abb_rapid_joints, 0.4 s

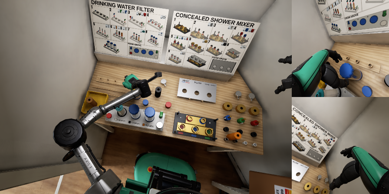R joints -30 138 47 95 94 -53 49, 585 -208 465, 21 0 -98, 98 0 21, 96, tips 15 -12 123, 21 106 124, 4 106 125, -13 107 122, -28 104 102. L joints 98 60 -109 101 52 -81 103, 527 349 163, 0 0 -100, -59 -81 0, 66, tips 15 -6 124, 24 -87 125, 6 -87 125, -10 -40 66, -22 -39 60. Torso joints 332. Base. Camera 204 191 1023, 30 9 -95, 25 -97 -1
T_ROB_R: MoveAbsJ [-30.3,138.0,47.4,94.5,94.1,-52.8,48.7], vmax, fine, tool0;
T_ROB_R: g_MoveTo 96.0;
T_ROB_R: Set_thumb [15.0,-12.0,123.1];
T_ROB_R: Set_index [21.1,105.7,124.2];
T_ROB_R: Set_middle [4.0,106.2,125.3];
T_ROB_R: Set_ring [-12.5,106.7,121.6];
T_ROB_R: Set_little [-28.1,104.4,102.2];
T_ROB_L: MoveAbsJ [97.7,59.9,-108.6,101.3,52.4,-81.5,102.7], vmax, fine, tool0;
T_ROB_L: g_MoveTo 65.9;
T_ROB_L: Set_thumb [15.0,-6.1,124.4];
T_ROB_L: Set_index [23.8,-87.0,125.3];
T_ROB_L: Set_middle [6.2,-87.0,125.0];
T_ROB_L: Set_ring [-9.9,-40.0,66.0];
T_ROB_L: Set_little [-21.8,-38.7,60.0];
Set_torso [331.7];
Set_base [0.0,0.0,0.0];

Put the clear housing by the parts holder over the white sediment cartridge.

T_ROB_L: MoveAbsJ [94.9,58.8,-109.1,99.9,50.7,-79.5,104.4], vmax, fine, tool0;
T_ROB_L: g_MoveTo 65.5;
T_ROB_L: Set_thumb [15.1,-6.4,124.1];
T_ROB_L: Set_index [23.8,-87.1,125.3];
T_ROB_L: Set_middle [6.2,-87.2,125.0];
T_ROB_L: Set_ring [-10.0,-40.8,65.3];
T_ROB_L: Set_little [-21.6,-38.7,60.1];
Set_base [-0.2,0.0,0.0];
